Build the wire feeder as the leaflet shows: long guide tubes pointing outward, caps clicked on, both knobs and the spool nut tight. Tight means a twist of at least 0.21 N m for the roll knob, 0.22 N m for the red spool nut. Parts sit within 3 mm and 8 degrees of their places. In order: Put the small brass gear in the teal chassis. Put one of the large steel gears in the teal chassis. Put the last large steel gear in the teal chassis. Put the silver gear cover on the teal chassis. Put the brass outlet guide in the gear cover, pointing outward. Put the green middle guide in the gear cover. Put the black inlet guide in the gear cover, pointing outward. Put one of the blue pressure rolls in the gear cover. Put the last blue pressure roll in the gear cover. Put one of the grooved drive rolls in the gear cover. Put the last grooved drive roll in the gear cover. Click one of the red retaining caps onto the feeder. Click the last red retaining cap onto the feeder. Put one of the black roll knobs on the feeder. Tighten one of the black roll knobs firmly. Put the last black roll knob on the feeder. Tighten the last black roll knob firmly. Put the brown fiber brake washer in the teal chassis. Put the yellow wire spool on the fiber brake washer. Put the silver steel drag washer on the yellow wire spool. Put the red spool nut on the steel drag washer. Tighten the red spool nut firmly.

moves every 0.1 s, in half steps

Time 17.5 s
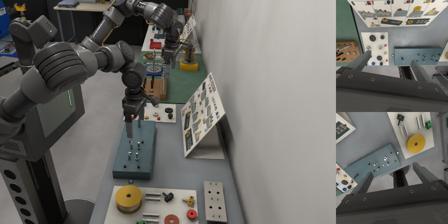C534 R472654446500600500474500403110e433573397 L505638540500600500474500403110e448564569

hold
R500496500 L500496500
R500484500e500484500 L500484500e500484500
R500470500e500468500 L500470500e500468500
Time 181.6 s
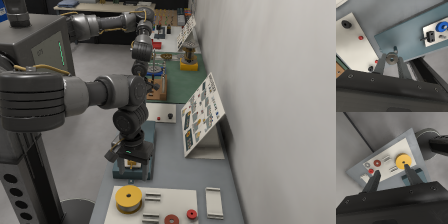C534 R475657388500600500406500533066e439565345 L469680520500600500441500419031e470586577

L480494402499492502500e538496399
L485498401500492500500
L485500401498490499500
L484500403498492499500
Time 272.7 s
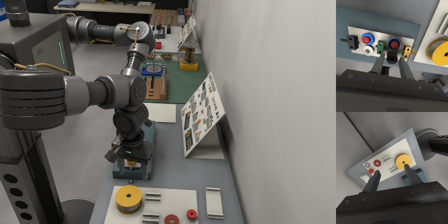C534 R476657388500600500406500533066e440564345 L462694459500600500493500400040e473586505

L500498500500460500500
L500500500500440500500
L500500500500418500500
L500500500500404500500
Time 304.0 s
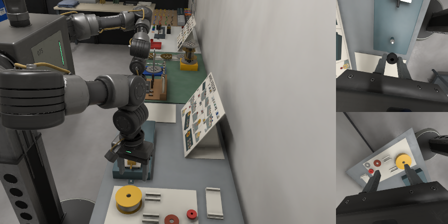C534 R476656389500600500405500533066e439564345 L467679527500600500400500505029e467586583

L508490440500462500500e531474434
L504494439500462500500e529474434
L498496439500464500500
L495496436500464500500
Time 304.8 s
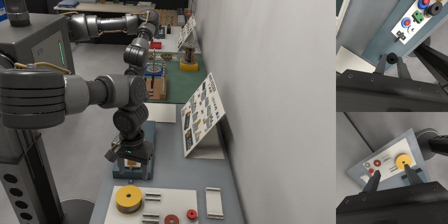C534 R476656389500600500405500533066e440564345 L466677500500600500412500452029e477583555

Re499506497 L489500436500464500500
L491500436500464500500
L490502438500464500500
L490506438498464499500
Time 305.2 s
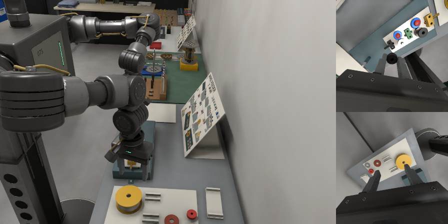C534 R476656388500600500406500533066e439565345 L463678486500600500428500430029e479584541

L490516445498466499500
L494524452500472500500
L496532467500482500500
L499536483500490500500
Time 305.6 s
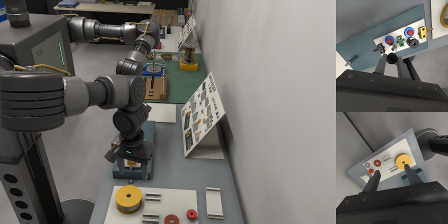C534 R476657388500600500405500533066e439565345 L462684477500600500442500419029e479589530

L499534496
L499528502498500499500
L499522502
L499518502e499506496
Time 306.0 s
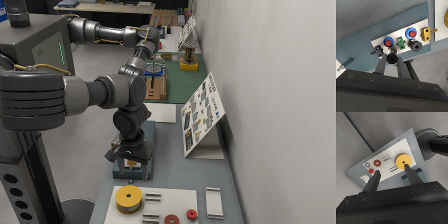C534 R476656389500600500405500533066e439565345 L462689477500600500443500418029e479595529

L500514500
L501510498
hold
hold
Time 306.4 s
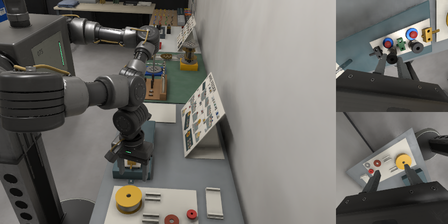C534 R476657388500600500406500533066e439565345 L462691477500600500442500418029e479595529

L497500501
hold
hold
L500500500
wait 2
L500500500
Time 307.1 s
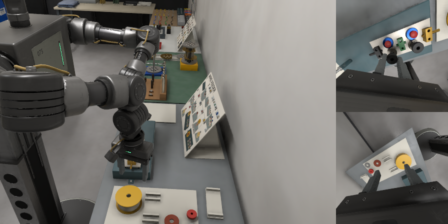C534 R476657388500600500406500533066e439565345 L462691477500600500442500418029e479596529

L501502498
L501504498
L500506500
L500508500
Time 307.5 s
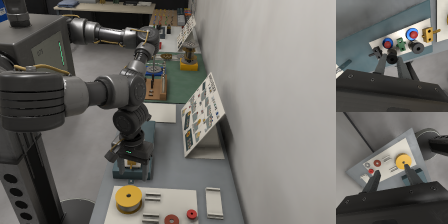C534 R476657388500600500406500533066e439565345 L462692477500600500442500418029e479596529

L500508500
L500506500
L500506500
hold
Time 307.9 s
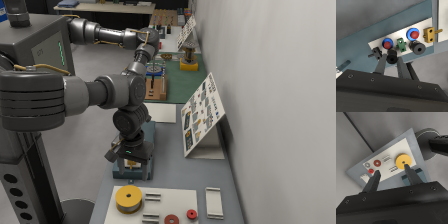C534 R475656389500600500405500533066e439565345 L462694477500600500442500418029e478598528

hold
hold
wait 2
L500502500500514500500
L500502500500530500500
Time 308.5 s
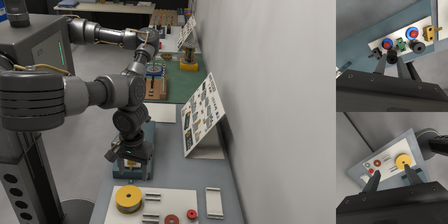C534 R475656389500600500405500533066e439565345 L462694477500600500437500422029e478597528

L500502500500550500500
L500504500500564500500
L500504500500570500500
L500504500500572500500e499486489
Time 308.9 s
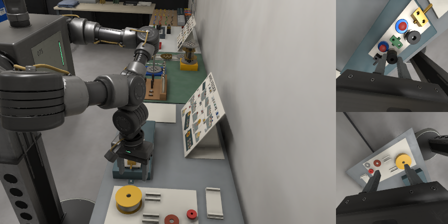C534 R475656389500600500405500533066e439565345 L462694477500600500409500458029e478596528

L500504500500572500500
L500504500500572500500
L500504500500572500500
L500504500500570500500
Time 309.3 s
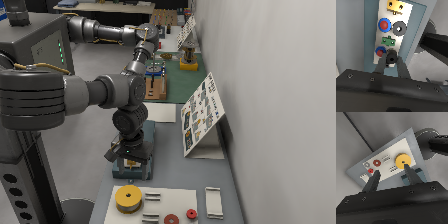C534 R475657389500600500405500533066e440564345 L462694477500600500400500509029e478593526

L500504500500572500500e499486489
L500504500500572500500
L500504500500572500500
L500504500500572500500
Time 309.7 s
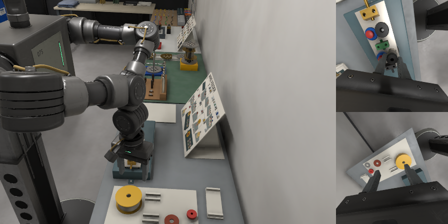C534 R475656388500600500406500533066e439565345 L462694477500600500419500558029e478590525

L500504500500572500500
L500504500500572500500e498486487
L500504500500570500500
L500504500500572500500
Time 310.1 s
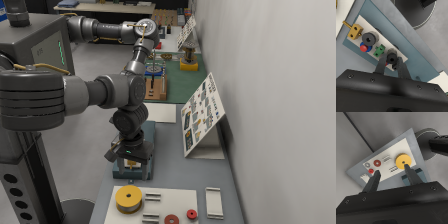C534 R475656388500600500406500533066e439564345 L462694477500600500458500591029e478587523

L498504499500570500500
L498504499498570499500e497486489
L498504499498570499500
L498504499500572500500e499502496
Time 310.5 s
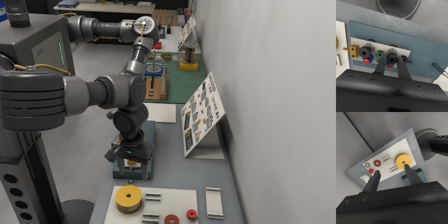C534 R475657388500600500405500533066e439565345 L462694477500600500509500600029e477584520

L500504500500572500500e501514504
L500504500500572500500
L500504500500572500500
L500504500500572500500
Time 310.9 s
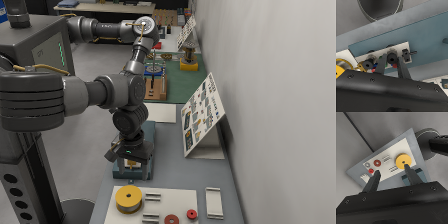C534 R475656389500600500406500533066e439565345 L462694476500600500558500581029e477584520

L498504499500570500500e501508503
L500504500500570500500
L500504500500572500500
L500504500500572500500
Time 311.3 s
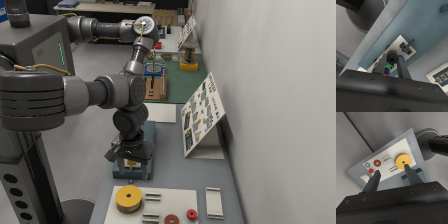C534 R475656389500600500405500533066e439565345 L462694476500600500588500547029e477584520

L500504500500572500500e502514507
L500504500500570500500
L500504500499570502500
L500504500500572500500
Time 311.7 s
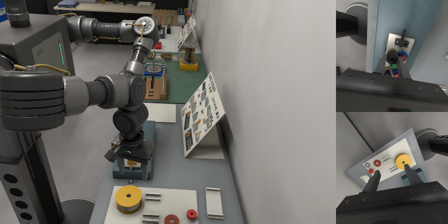C534 R475656389500600500405500533066e439565345 L462694476500600500600500491029e477584520

L500504500500572500500e502512507
L500504500500572500500
L500504500500570500500
L500504500500572500500
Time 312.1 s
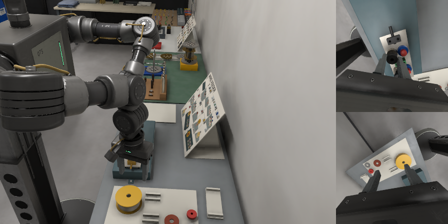C534 R475656389500600500406500533066e439565345 L462694476500600500585500447029e477584520

L500504500500572500500e501504503
L500504500500572500500e502514507
L500504500500570500500
L500504500500570500500
